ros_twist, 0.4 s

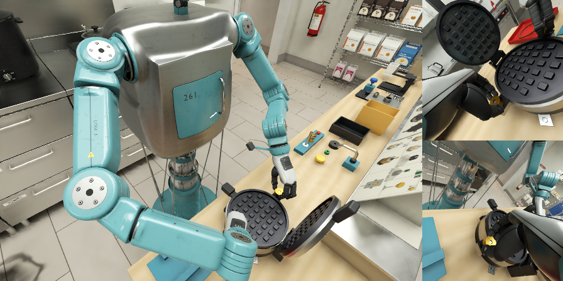R 440 -156 890, -4 5 -100, -50 86 6, 21, tips 17 28 123, 21 63 124, 4 65 124. L 444 79 890, 6 -1 -100, -94 32 -6, 22, tips 16 -27 124, 21 -64 125, 4 -64 125. Base. Camera 578 -392 1495, -53 52 -67, 68 73 4

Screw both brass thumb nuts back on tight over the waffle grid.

right_twist: {linear: {x: 0.002, y: 0.001, z: -0.001}, angular: {x: -0.01, y: -0.02, z: -1.81}}
right_gripper: {position: 0.005}
right_thumb: {thumb_x: 0.003, thumb_y: 0.039, thumb_z: -0.020}
right_index: {index_x: 0.000, index_y: -0.024, index_z: -0.010}
right_middle: {middle_x: -0.001, middle_y: -0.015, middle_z: -0.005}
left_twist: {linear: {x: -0.003, y: 0.000, z: -0.002}, angular: {x: -0.01, y: 0.00, z: -1.73}}
left_gripper: {position: 0.008}
left_thumb: {thumb_x: -0.001, thumb_y: 0.015, thumb_z: 0.004}
left_index: {index_x: 0.002, index_y: -0.009, index_z: 0.001}
left_middle: {middle_x: 0.001, middle_y: -0.004, middle_z: 0.001}
cmd_vel: {linear: {x: 0.000, y: 0.000}, angular: {z: 0.000}}
